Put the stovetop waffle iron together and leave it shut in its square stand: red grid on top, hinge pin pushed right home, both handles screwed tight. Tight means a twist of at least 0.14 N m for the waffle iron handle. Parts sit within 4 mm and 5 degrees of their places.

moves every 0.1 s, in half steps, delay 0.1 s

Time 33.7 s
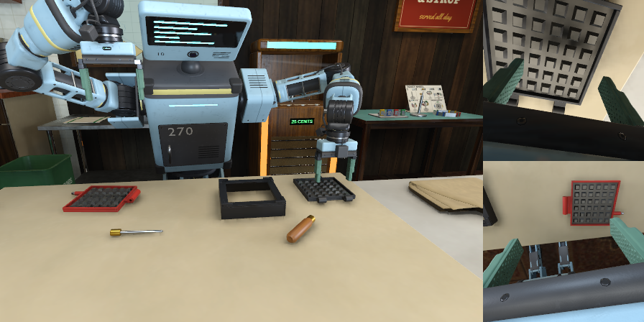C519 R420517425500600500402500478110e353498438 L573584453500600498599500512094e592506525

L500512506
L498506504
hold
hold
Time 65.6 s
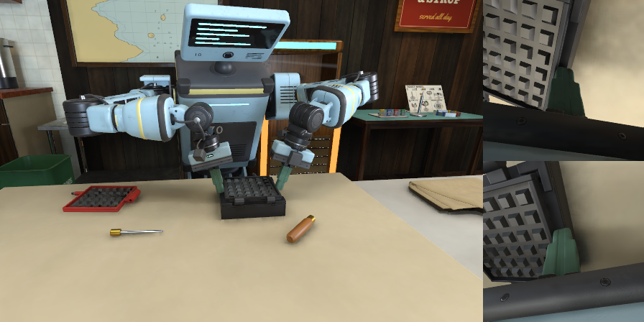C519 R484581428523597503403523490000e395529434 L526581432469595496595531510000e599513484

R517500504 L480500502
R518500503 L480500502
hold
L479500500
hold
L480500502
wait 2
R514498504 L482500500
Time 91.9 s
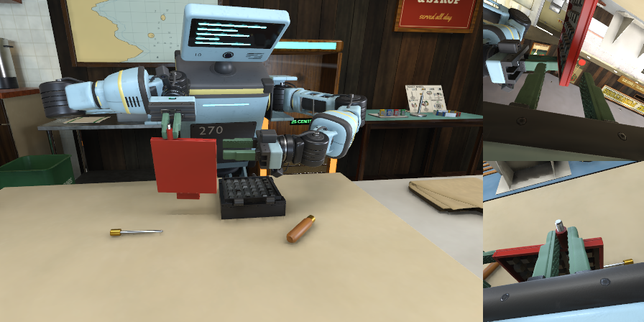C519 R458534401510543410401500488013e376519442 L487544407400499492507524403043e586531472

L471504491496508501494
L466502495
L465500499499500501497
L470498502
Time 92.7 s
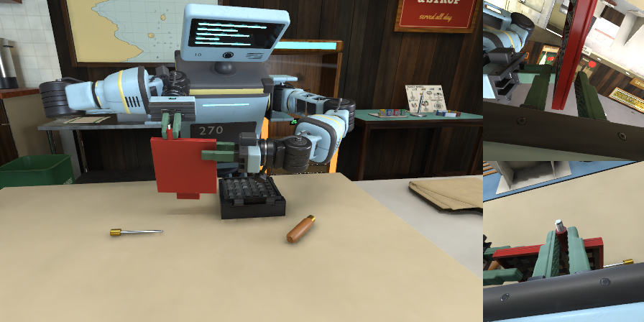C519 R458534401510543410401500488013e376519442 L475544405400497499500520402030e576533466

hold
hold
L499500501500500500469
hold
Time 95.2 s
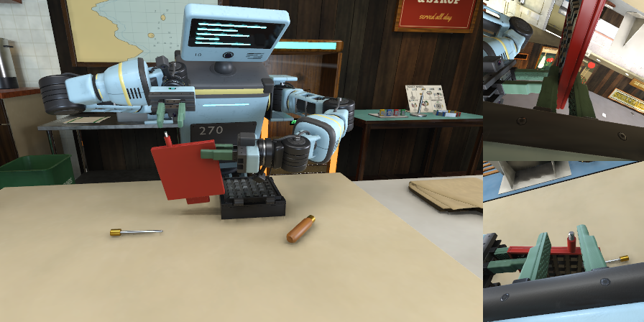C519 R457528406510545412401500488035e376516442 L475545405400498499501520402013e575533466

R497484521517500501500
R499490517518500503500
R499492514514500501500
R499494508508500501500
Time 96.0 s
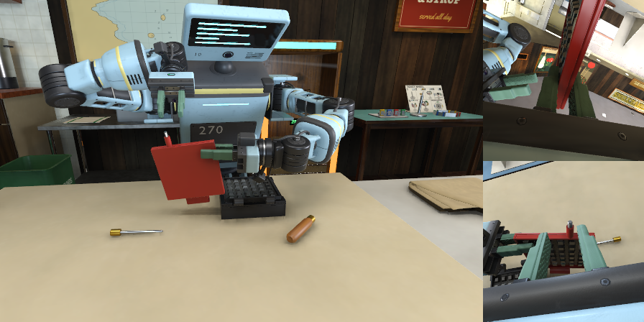C519 R456524412510559420401501488035e377510443 L475545405400498499501520402013e575532466

hold
R501500501501500501500 L500498503497500503500
R501500501504500502500 L498498504494498502500
R501500501506500500500 L500498506493498504500
R504500502507500502500 L501498507488498505500
R505502503508500501500 L502498509486498505500
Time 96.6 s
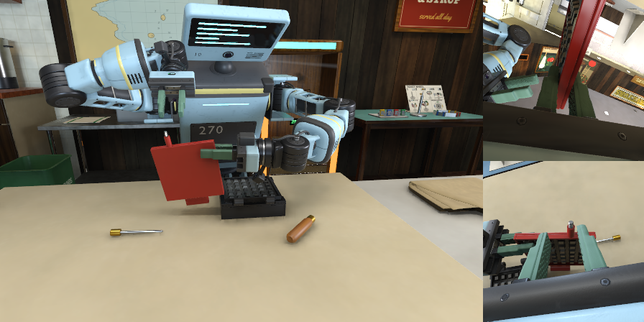C519 R457524412510560421401500488035e378510443 L475545405400498498502516401013e576533467

R507502505511500501500e510488499 L502496509484498506500
R507502505511500501500e507482502 L499494508483496507500
R507502505510500502500e505478503 L498496510483496507500
R507500505510500502500e511482501 L501498510483496505500
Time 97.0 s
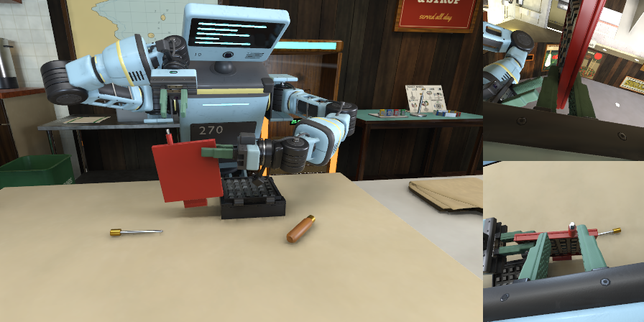C519 R458525413509567426401500488035e379508442 L475544407400494496504503400013e578536468

R507500505511500501500e507490499 L502498509483498505500
R507500505511500501500 L502498509481498506500
R507502505513500502500 L501496510483496507500
R507502505513500502500e506486500 L502496511483496507500
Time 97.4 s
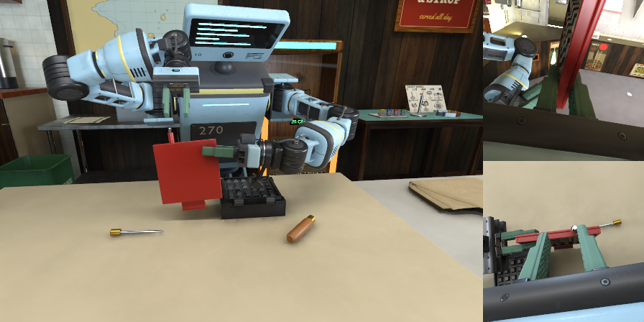C519 R460525414508573432401500488035e381505442 L475545409401491495506489401013e580540469

R507502505511500501500e504480504 L502496511481498506500
R507500505511500501500e505482503 L499496511481496506500
R505500503511500501500 L497496511481496506500
R505500503510500502500 L499498511481498506500
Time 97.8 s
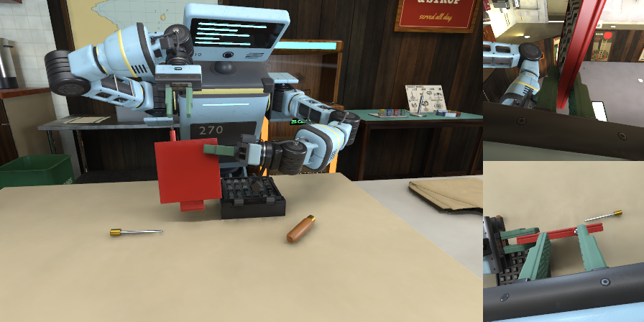C519 R461525414507579439401500488035e383502443 L475544411401487493510476404013e582544471

R505500503510500502500 L502496511481498506500
R507500505511500501500 L505498512481498503500
R507500505511500501500e513490499 L506498513480500502500
R508500503513500502500e510484502 L507500517480500502500e508504506
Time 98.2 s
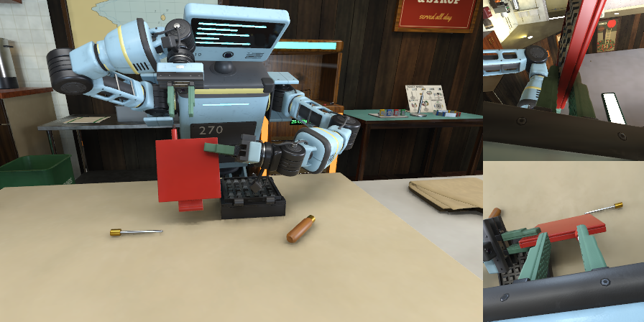C519 R463525415506584446401500488035e385501442 L476544413401485493512463408013e583548473

R508502503513500502500e510484502 L507500517480500502500e509504508
R508500506511500501500e510486502 L508498515480500499500
R508502509510500502500e510492499 L506498516480500499500
R509502508508500501500 L507498517480500502500
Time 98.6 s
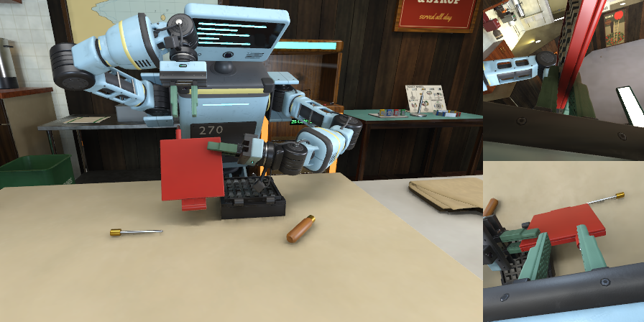C519 R464526416505588453401500488035e387498442 L477545416401485495512451414013e585548475

R512506511508502501500 L507500517480502502500
R516508515510500502500 L508502515480502502500
R520510517510500502500 L508498515479500500500
R523514517510500499500 L508498515480500499500
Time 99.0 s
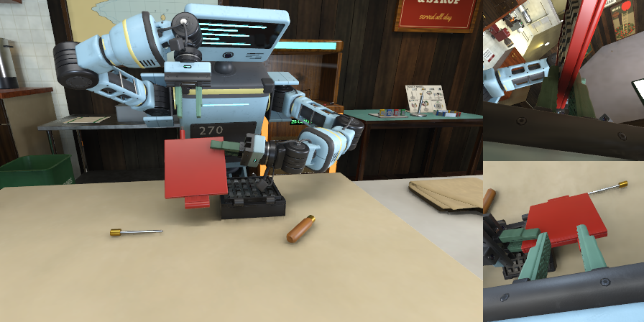C519 R467527418504592460401499489035e391497441 L479546420401486498510437423013e587549476

R523514517508500501500 L508498515482500500500
R522514518508500501500 L506500516480500502500
R523514520510500502500 L507500517479500500500
R524512518510500502500 L509500516479502500500
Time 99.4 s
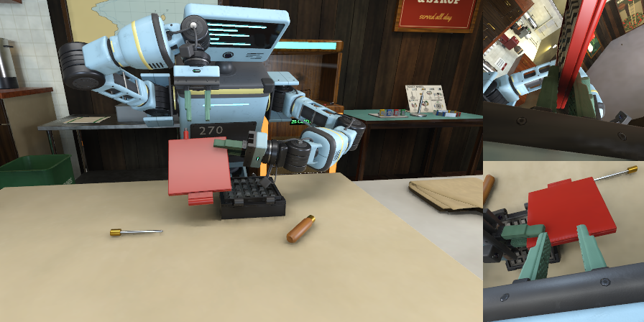C519 R471529422504594466401500489035e395498439 L480546423401488499510428431013e590550478

R524512518508500501500 L515502516480502502500
R523514520508500501500 L520506520482500500500
R523512520508500501500 L530510522482500500500
R523512520508500501500 L538512525482500500500
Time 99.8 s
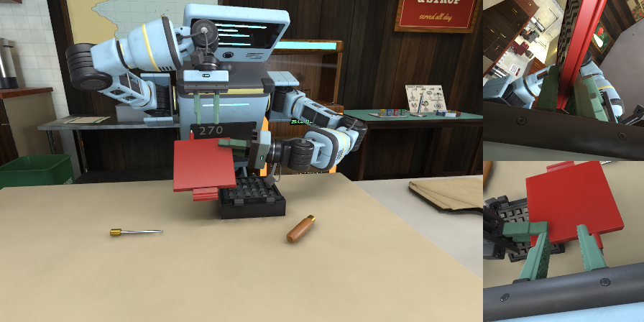C519 R477533426503596473401500489035e401498437 L483547427401489502508419442013e593551481

R524512518508500501500e521496497 L541516525483500502500
R524512518508500501500 L540516524483500502500
R524512521510500502500 L541518522483500499500
R524514521511500501500 L543516521483500499500
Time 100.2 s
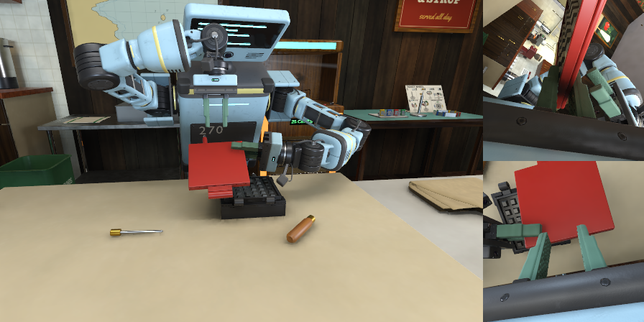C519 R483536431502598480401500489035e406498436 L493551432400491503507411454013e599553488

R523512520510500499500 L542514524483502502500
R523514520508500501500 L541514525483500502500
R523514520508500501500 L540516526484500500500
R523514520508500501500 L538518525484500500500
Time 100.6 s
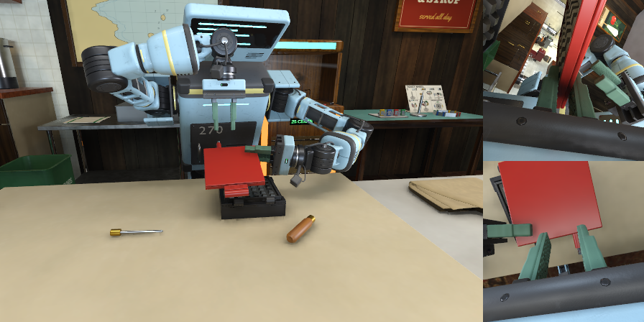C519 R487538434501599487401500489035e412500435 L501555437400492504506407463013e605554496

R520510517508500501500 L533520522487500501500
R518510514507500502500 L529520520491502502500
R513508512506500500500 L525518516494500502500
R512506511506500500500 L519516510494500502500
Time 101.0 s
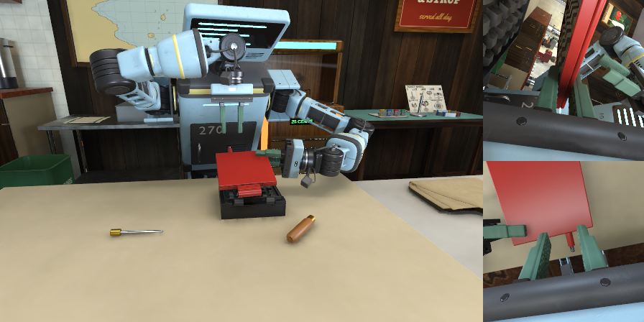C519 R492541439500600494401500489035e417501434 L510560443400494505504404472013e609556503

R509504508 L512510505
R504504504 L507506502499500501500
L503502500
hold
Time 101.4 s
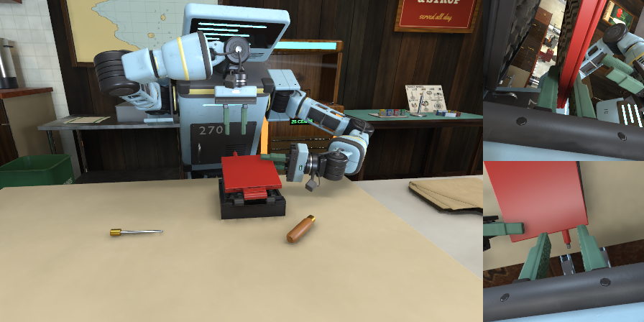C519 R494542440500600496401500489035e419502434 L513563444400494505504404474013e610556505

hold
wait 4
L501494501
hold
hold
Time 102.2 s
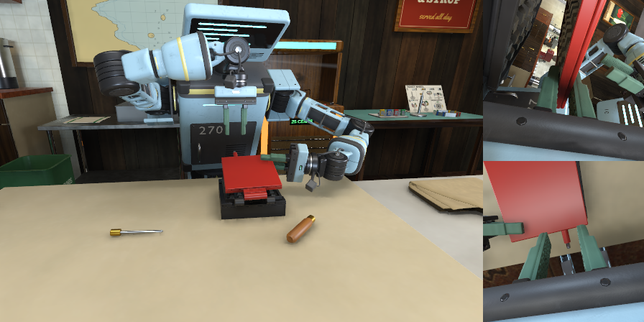C519 R494543440500600496401500489035e419502434 L513563444400494505504404474013e610556505

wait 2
L500498500
R500504503 L501500499496500504500
R500506503 L501502499
R498508504 L503502500
R498510504 L503504500497500503500
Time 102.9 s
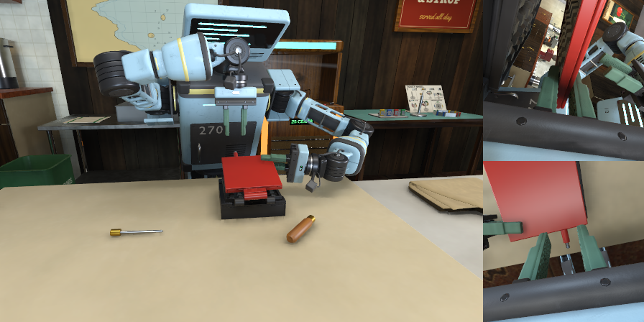C519 R494543441500600496401500489035e419503434 L513563444400493505505403475013e610557505

R498512504 L501506499497500505500e497504497
R500512506 L501508499497500505500
R500512506 L500506500496500504500
R498512504 L500506500
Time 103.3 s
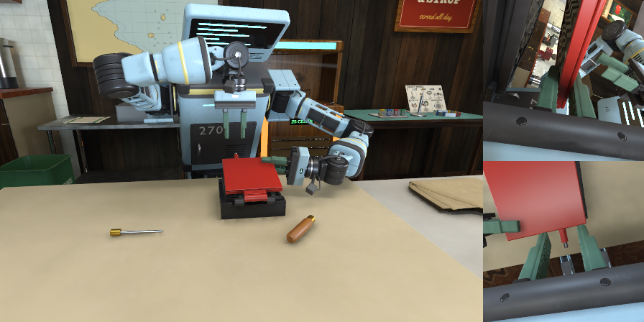C519 R494545442500600496401500489035e419504434 L514565444400492506506403475013e609557505

R497512503 L499506499
R498512504499500499500 L499506499497500503500
R498512504 L499504501
R498510507 L500504503496500501500
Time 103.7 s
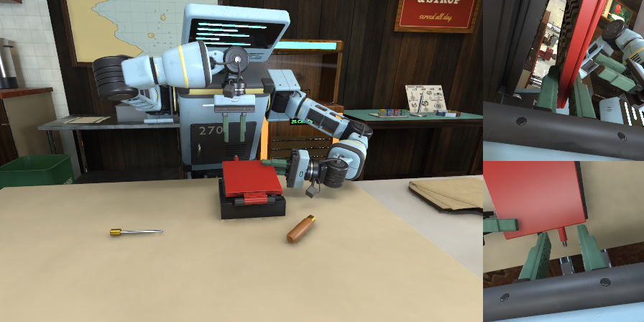C519 R494549442501600496401500489035e418505433 L514567443401492506507403476013e609559505

R497508505 L499504501
R497506503 L500502500
R497504503 L500502500
hold
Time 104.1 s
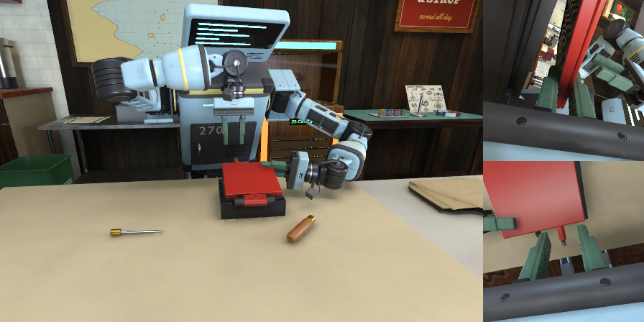C519 R493550443501600495401500489035e417506433 L514569444400492506506403477013e608559505

hold
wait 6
R501502501
R501506504503498500500
R501512504504498502500
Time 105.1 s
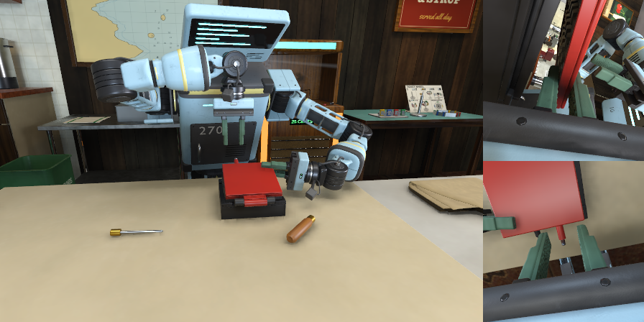C519 R493551444501600496401500489035e417506433 L514569444400492506506403477013e608559505

R502514506506500500500
R504520510508500501500e501506499
R503524513513500502500e506512498
R505526514514500501500
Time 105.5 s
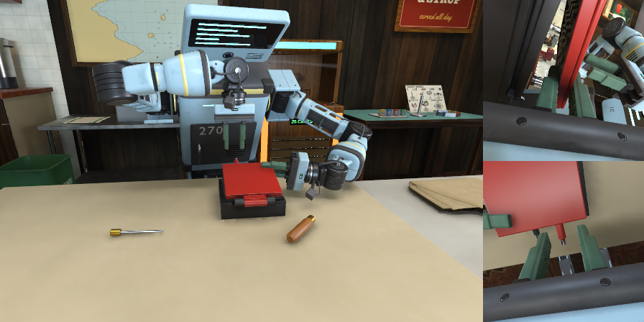C519 R493555445500600502401500488035e418508433 L514569444401492506507403477013e608559505

R505530514514498501500
R505534514513498502500
R505534514511500501496
R502534511
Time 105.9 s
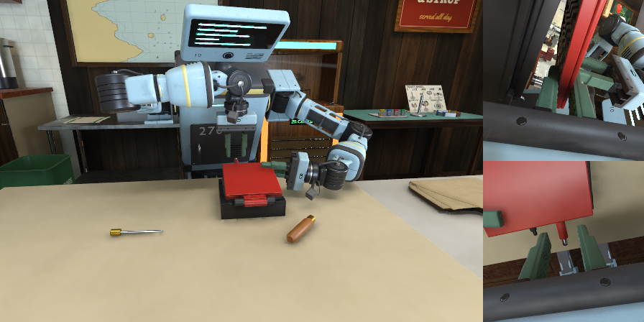C519 R495562449498599512401500487035e419514431 L514569443400492506506403477013e608559505

R498534507503500500494
R500526503
R501520501
R501514501
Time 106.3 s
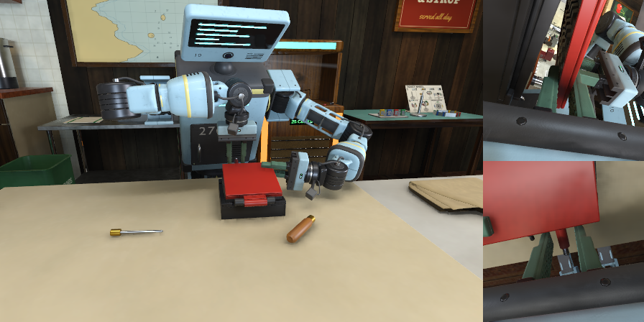C519 R495568450498599514401500487029e419519431 L514569443400492506506403477013e608559505

R501508501
hold
hold
hold
R500500500500500500472
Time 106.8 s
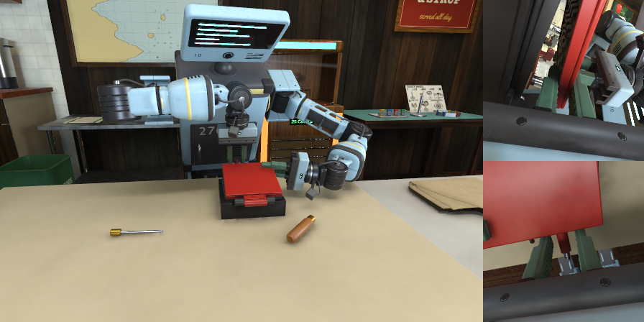C519 R495570450498599514401500488029e420520431 L514569443400492506506403477013e608559505

hold
hold
hold
hold
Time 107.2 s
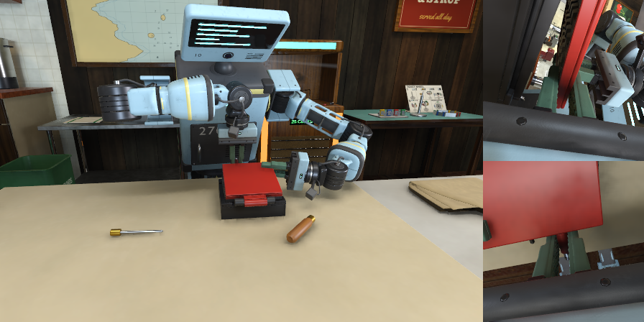C519 R495570450498599514401500488013e420520431 L514569443400492506506403477013e608559505

hold
L500498500497500503515
L500498500497500503507
hold
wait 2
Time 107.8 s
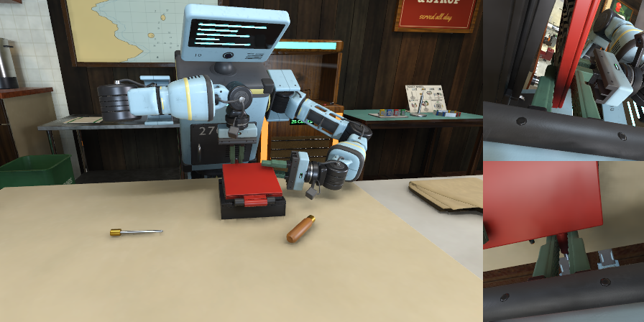C519 R495570450498599514401500488013e420520431 L514568443401491506507403479020e608560505

hold
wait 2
L500502500
hold
L499502501
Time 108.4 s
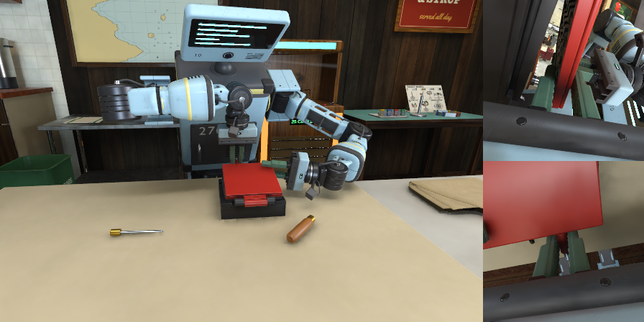C519 R495570450498599514401500488013e420520431 L514569443401491506508403479020e608560505

hold
hold
L504500499
L508500501
L516500500
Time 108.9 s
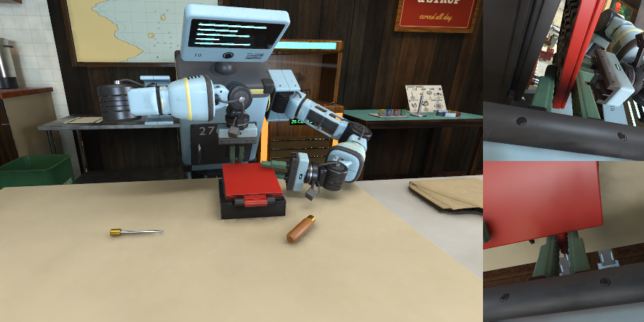C519 R495570450498599514401500488013e420520431 L514569443401491506508403479020e608560505

L523502499
L531504499
L537504499
L538500498
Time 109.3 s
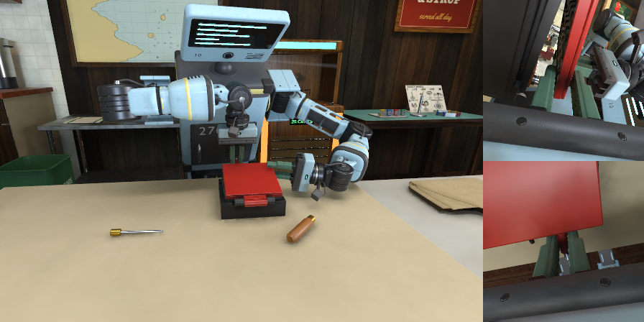C519 R495570450498599514401500488013e420520431 L519570443401491506507403479020e609559507

L537498497
L531494496
L524492497
L514492498
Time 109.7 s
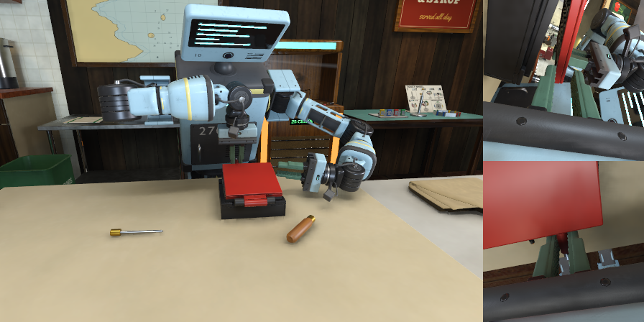C519 R495570450498599514401500488013e420520431 L527569443401491506508403479020e611558509

L508494501
hold
hold
L500500500
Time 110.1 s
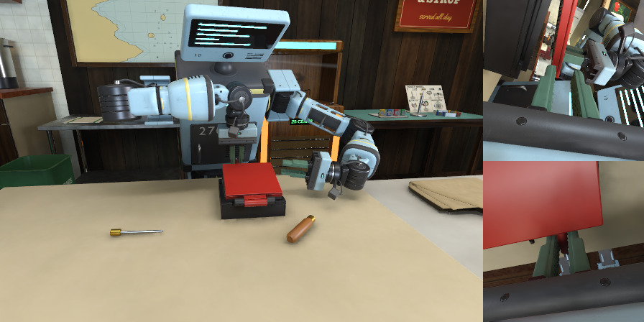C519 R495570450498599514401500488013e420520431 L529568443401491506507403479020e612557510

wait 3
R500500500499500499500
R500502500497500500500
R500504500496500498500
R499506501494500500500
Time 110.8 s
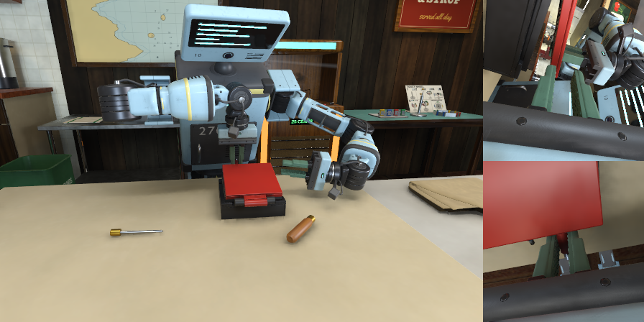C519 R495571450499599512401500488013e420520431 L529568443401491506507403479020e612557509

R499508501492502499500
R500512503492502499500
R500512503492500499500
R498512504492500499500
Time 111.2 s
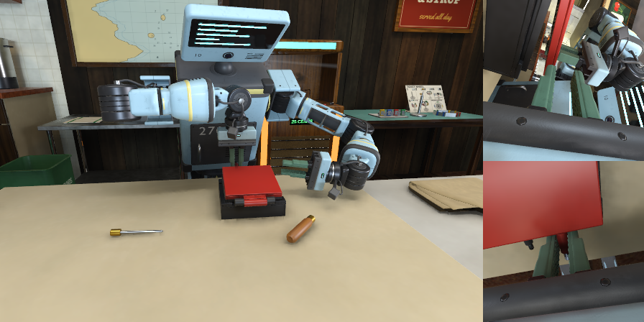C519 R495573450500600506401500489013e420520431 L529568443401491506507403479020e612557509

R500510506492500499500
R501510504493500501500
R500510503494500500500
R500512503492498499500
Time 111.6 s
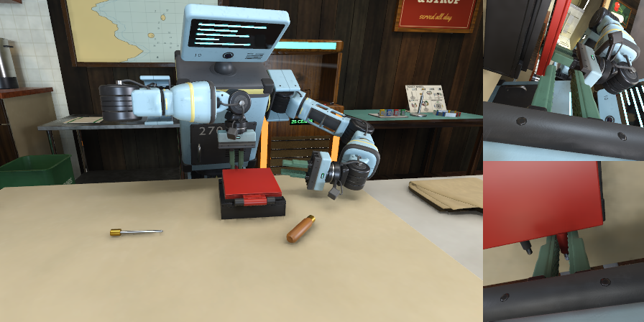C519 R495576451500600499401500489013e421520431 L529568443401491506507403479020e612557509

R500512503492498499500
R500510503493500498500e504492502
R500508500494500500500
R499506499494500500500
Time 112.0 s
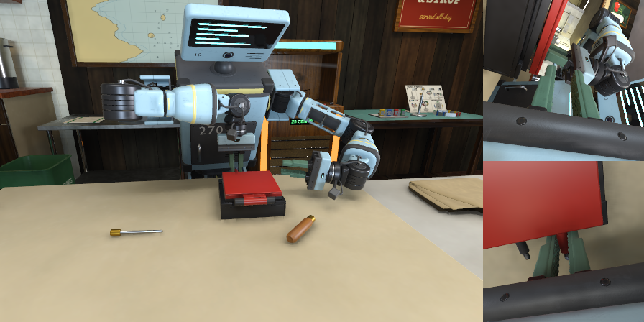C519 R495579451501600493401500489013e421519431 L529568443401491506508403479020e612557509

R500506500494500500500
R500508500
hold
R500508500
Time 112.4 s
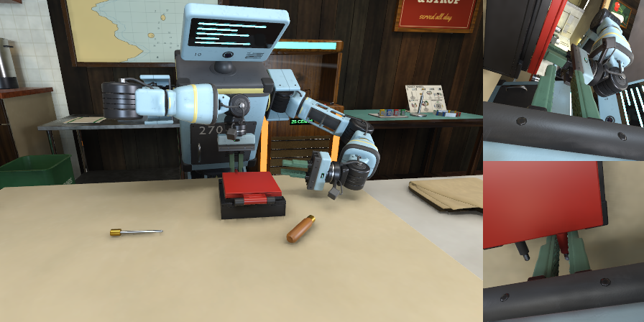C519 R495579451501599490401500489013e422518431 L529568443401491506507403479020e612557509

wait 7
R501506501500500500514
R501506501500500500512
R500504500
hold
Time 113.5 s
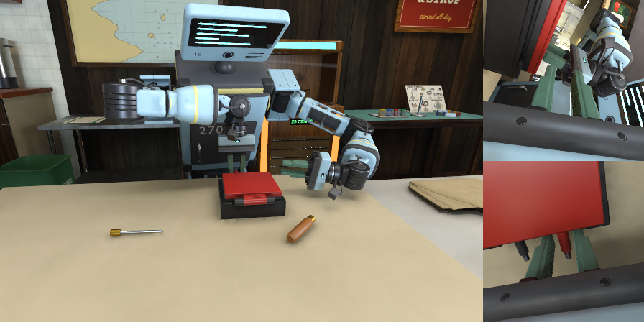C519 R495579451501599490401500489025e422519431 L529568443401491506507403479020e612557509

hold
hold
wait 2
R499496501 L501494499
R499488501 L503484497
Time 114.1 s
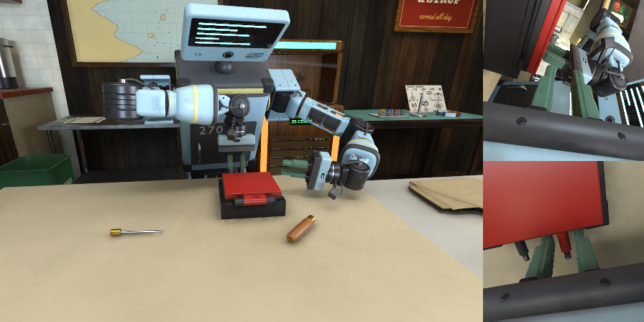C519 R495579451501599490401500489025e422519431 L529568443401491506507403479020e612557509

R500474500 L504472496
R501464501 L505466493
R496460498500504500500 L503468489492500499500
R486464491500510500500 L504476486485502498503
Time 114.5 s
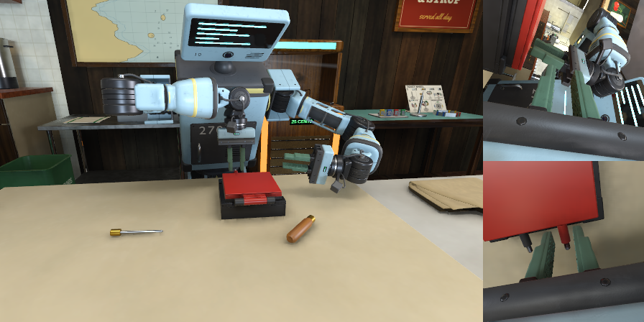C519 R495573452501599490401500489025e422516431 L530562441401491506507402480020e612555509

R472480477500518500500 L501484483475502496500
R461500465501526499500 L498492483469500495500
R457506458503530497500 L498496483469500495500
R462506457501532499500 L500494482468500494500e494492481
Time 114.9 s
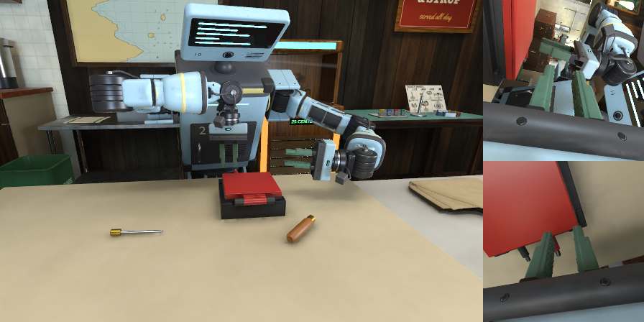C519 R488570446501600490400501505025e415514431 L530559438400496508504400499023e611554506

R463506458501532499500 L498492480466500495500e494490481
R461506459501532499500 L497494481469500495503
R459508459501530499500e454498509 L497494481468500494500
R456508459501530499500e455498510 L498494483468502494500
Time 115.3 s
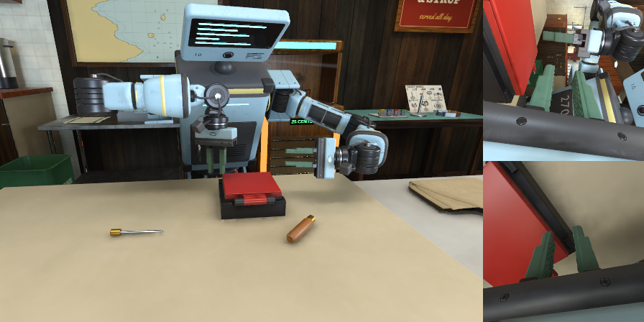C519 R479571436500600492404502529025e404516432 L530557433400502509500403524023e610552502

R456508459501532499500e455504510 L497496481468502494500
R458510462503532500500e460512509 L498500480469500495500
R460506461501530499500 L500494479468500497500
R460506461501530499500 L500494479466500495500
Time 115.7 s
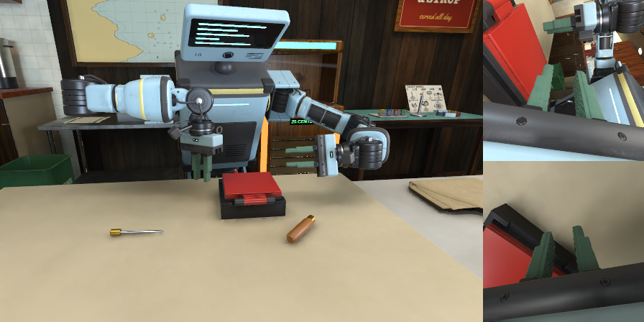C519 R470573427499600494414502551025e395517434 L529556429401509508496412548026e608552499

R459510459501532499500 L500496479468500494500
R459510456500532500500 L498494480468500494504
R459508456501530499500 L498494480468500494500
R460508461501530499500 L500494479469500495500
